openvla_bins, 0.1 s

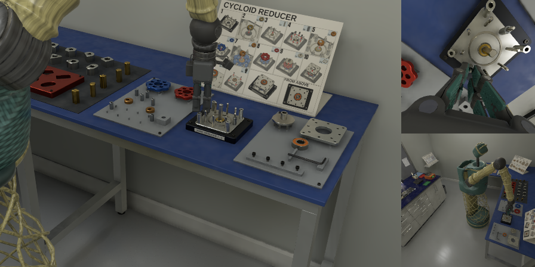R 3 -84 1485, -5 87 49, -6 49 -87, 11. Base. Camera 722, 5 -87 -50

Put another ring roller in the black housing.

128 130 129 128 128 128 57 128 128 128
